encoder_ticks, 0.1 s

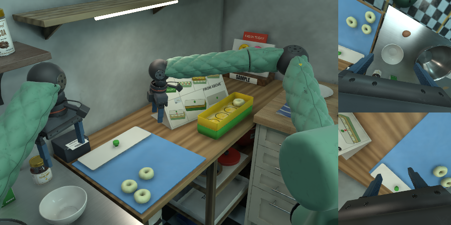R joints -39 117 43 104 105 -79 -17, 745 -497 159, 14 -2 -99, -74 67 -11, 71. L joints 98 23 -67 94 99 -115 75, 740 -8 296, 0 0 -100, 0 100 0, 110. Torso joints 517. Base. Camera 159 413 759, 44 -76 -48, -88 -48 -4
1602,3376,2540,3227,3240,1144,1859,71,3160,2305,1290,3115,3179,735,2899,110,517,0,0,2048

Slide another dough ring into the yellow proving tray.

1610,3434,2501,3262,3281,1201,1919,71,3160,2305,1289,3116,3178,736,2899,110,518,0,0,2048
